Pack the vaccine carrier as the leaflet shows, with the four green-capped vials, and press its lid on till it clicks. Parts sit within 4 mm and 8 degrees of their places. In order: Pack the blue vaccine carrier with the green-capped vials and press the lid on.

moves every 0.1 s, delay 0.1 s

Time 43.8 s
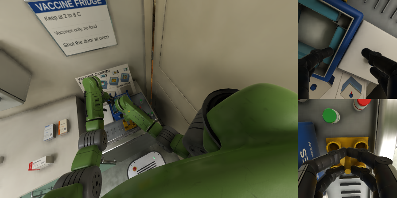C556 R465684324500600500541500409000t518494644i518505643m482511645r482489645e525626276 L419667344501600501423501436047t518531647i518468647m482431647r482551647e439620271

R500459499i500485492m500478489r500522489 L479504490500555501500
R500448500i500486492r500521489 L480504490500555501500
R498448503t500510495i500486493m500479490r500521490 L480504490500555501500
R496456509 L480504491500555501500
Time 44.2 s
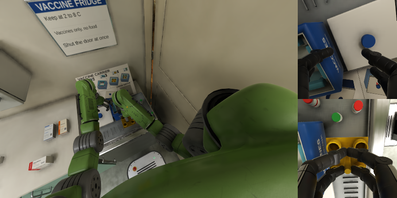C556 R464665325500600500541501409000t518494644i518505643m482511645r482489645e523618277 L410668341500600500401500510047t518531647i518468647m482431647r482551647e435618268

R489471524499499500500 L480505491500554500500
R482485540i500486493r500520490e485491517 L480504492500552500500e492492496
R477495551500499500500t500509495i500487493m500480490e485496519 L483504493500545500500e494492496
R474498555500498499500e465482543 L486503494500536501500e497497499
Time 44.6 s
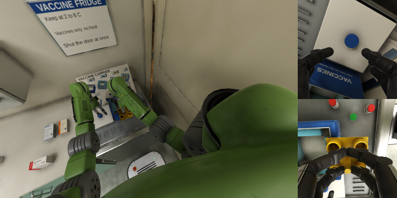C556 R458658340499600500542501409000t518494644i518505643m482511645r482489645e514613288 L402671338501600500434500575047t518531647i518468647m482431647r482551647e432616267

R476499551m500480491r500519491 L491502494500526501500e497499499
R481498542 L494501496500517500500e497498500
R488499528r500520490 L498499497500508500500e498497500
R493498517m500480490
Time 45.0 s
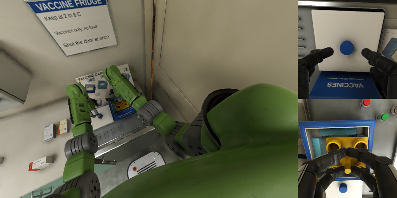C556 R450657356501600499544498410000t518494644i518505643m482511645r482489645e504606300 L399672336501600500456501590047t518531647i518468647m482431647r482551647e432615265

R498498507
R500499502501499501500
Rr500519491
hold
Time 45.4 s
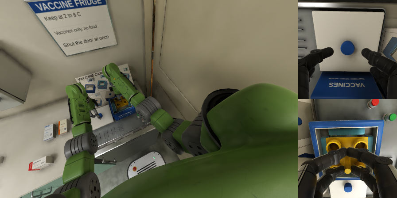C556 R448657360500600500545499410000t518494644i518505643m482511645r482489645e501604305 L399671336500600500457500590047t518531647i518468647m482431647r482551647e431615266

hold
hold
hold
L502499499
hold
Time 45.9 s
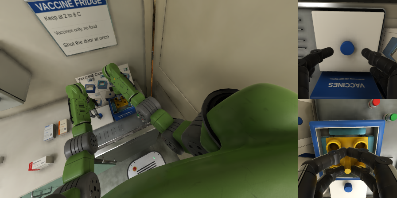C556 R448657360500600500544500410000t518494644i518505643m482511645r482489645e502604304 L399671336500600500457500590047t518531647i518468647m482431647r482551647e431615265

hold
hold
R498512497
R495523496
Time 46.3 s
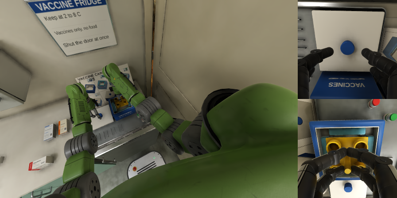C556 R448657360500600500544500410000t518494644i518505643m482511645r482489645e501604304 L399671336500600500457500590047t518531647i518468647m482431647r482551647e431615266

R497525496
R499518498
R501512499
R502506499
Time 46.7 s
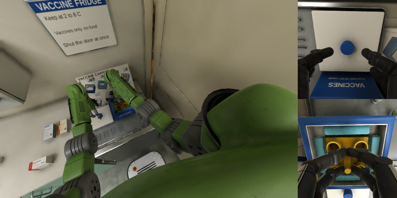C556 R446667359500600499545499410000t518494644i518505643m482511645r482489645e501608304 L399671336500600500457500590047t518531647i518468647m482431647r482551647e432615266

R502504499
R501504499
hold
hold
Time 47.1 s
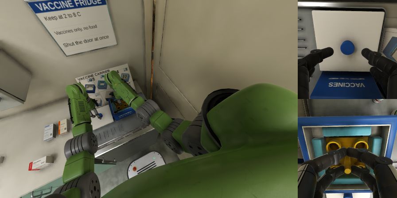C556 R446669359500600500544500410000t518494644i518505643m482511645r482489645e501610304 L399671336500600500457500590047t518531647i518468647m482431647r482551647e432615266

R501499499
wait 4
R502499499
hold
hold
hold
R501500499
R501508499
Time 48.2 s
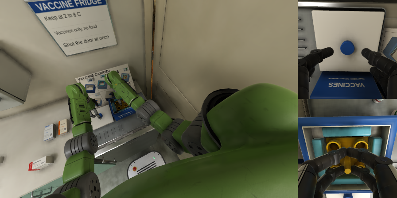C556 R447669359500600500544500410000t518494644i518505643m482511645r482489645e501610303 L399671336500600500457500590047t518531647i518468647m482431647r482551647e432615266

R501517499
R501520499
R501517499
R501510499
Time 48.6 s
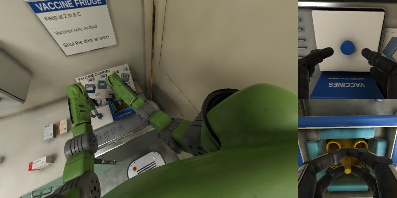C556 R447675359500600499545499410000t518494644i518505643m482511645r482489645e501612304 L399671336500600500457500590047t518531647i518468647m482431647r482551647e432615266

hold
hold
hold
hold
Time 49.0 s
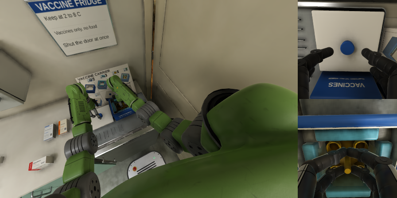C556 R447678359500600500545500410000t518494644i518505643m482511645r482489645e501613303 L399671336500600500457500590047t518531647i518468647m482431647r482551647e432615265

Rt500509496i500488494m500481491
Rt500503498i500494497m500487494r500513494
Rt500493501i500506501m500500499r500500499
Rt500486502i500515503m500509501r500491501
Rt500487502i500516503m500510501r500490501
Rm500509502r500490502
